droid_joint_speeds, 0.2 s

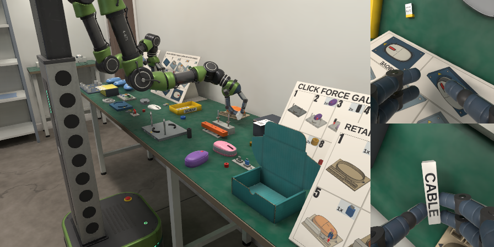R joints 4 7 87 127 57 60, 588 -375 60, 18 -33 -93, -60 71 -36, 10, tips 0 -13 145, 12 14 146, -12 14 146. L joints 14 9 104 -12 -112 -94, 507 282 132, 13 -46 -88, -23 85 -48, 28, tips 0 23 145, 12 -22 146, -12 -22 146. Torso joints 687. Base. Camera -295 -1385 505, 47 81 -35, 85 -52 -5

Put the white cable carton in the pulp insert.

[-0.33, -0.30, -0.23, -1.85, -0.25, 1.21, 1.00, 0.000, 0.000, 0.000, 0.000, 0.000, 0.000, 0.000, 0.000, 0.000, 0.00, 0.00, 0.00, 0.00, 0.00, 0.00, 0.78, 0.000, 0.000, 0.000, 0.000, 0.000, 0.000, 0.000, 0.000, 0.000, 0.000, 0.000, 0.000, 0.00]
